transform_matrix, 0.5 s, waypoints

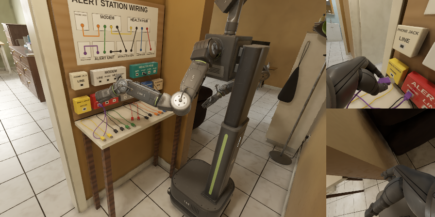R 208 -222 819, -3 94 -33, 70 -21 -68, 81, tips 13 -10 103, 18 89 104, 3 89 105, -11 90 102, -24 88 86. L 460 588 995, 71 -18 -68, -26 -97 -2, 4, tips 12 -27 104, 13 -49 106, 5 -38 53, -9 -35 47, -18 -35 42. Base. Camera -367 1015 1386, 58 -68 -44, -74 -67 7
right matrix: 0.710 0.704 -0.030 0.208 0.251 -0.213 0.944 -0.222 0.658 -0.678 -0.328 0.819; gripper: 0.081; thumb: 0.013 -0.010 0.103; index: 0.018 0.089 0.104; middle: 0.003 0.089 0.105; ring: -0.011 0.090 0.102; little: -0.024 0.088 0.086
left matrix: 0.652 -0.260 0.712 0.460 -0.188 -0.965 -0.181 0.588 0.735 -0.016 -0.678 0.995; gripper: 0.004; thumb: 0.012 -0.027 0.104; index: 0.013 -0.049 0.106; middle: 0.005 -0.038 0.053; ring: -0.009 -0.035 0.047; little: -0.018 -0.035 0.042
base: 0.000 0.000 0.000

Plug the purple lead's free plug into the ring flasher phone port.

right matrix: 0.710 0.703 -0.031 0.209 0.251 -0.212 0.945 -0.223 0.658 -0.679 -0.327 0.819
left matrix: 0.709 0.013 0.705 0.508 0.011 -1.000 0.008 0.640 0.705 0.002 -0.709 0.915; gripper: 0.000; thumb: 0.014 -0.047 0.097; index: 0.017 -0.028 0.097; ring: -0.009 -0.035 0.048; little: -0.018 -0.035 0.043
